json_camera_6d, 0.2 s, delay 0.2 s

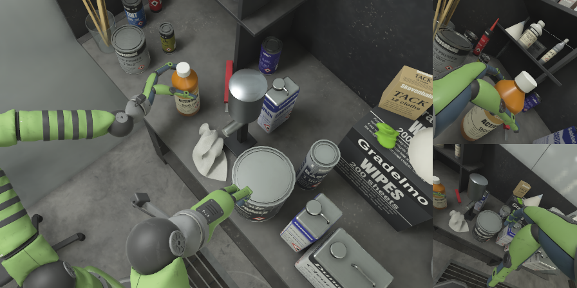R -10 151 759, 0 39 92, 77 -59 25, 118, tips 15 -28 141, 23 110 144, 6 110 144. L -90 -188 1193, 91 -13 39, 28 89 -37, 83, tips 15 11 145, 24 -86 144, 6 -88 144. Camera 1182, 0 -39 -92
{"right": {"position": [-0.010, 0.151, 0.759], "rotation": [-0.643, -0.707, 0.296, 0.766, -0.591, 0.253], "gripper": 0.118, "thumb": [0.015, -0.028, 0.141], "index": [0.023, 0.110, 0.144], "middle": [0.006, 0.110, 0.144]}, "left": {"position": [-0.090, -0.188, 1.193], "rotation": [0.300, -0.445, -0.844, 0.281, 0.886, -0.368], "gripper": 0.083, "thumb": [0.015, 0.011, 0.145], "index": [0.024, -0.086, 0.144], "middle": [0.006, -0.088, 0.144]}}

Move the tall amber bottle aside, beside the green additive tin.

{"right": {"position": [-0.010, 0.151, 0.760], "rotation": [-0.643, -0.707, 0.295, 0.766, -0.592, 0.252], "gripper": 0.118, "thumb": [0.015, -0.028, 0.141], "index": [0.023, 0.110, 0.144], "middle": [0.006, 0.110, 0.144]}, "left": {"position": [-0.096, -0.226, 1.181], "rotation": [0.300, -0.445, -0.844, 0.281, 0.886, -0.368], "gripper": 0.068, "thumb": [0.016, -0.021, 0.150], "index": [0.022, -0.061, 0.140], "middle": [0.006, -0.072, 0.141]}}
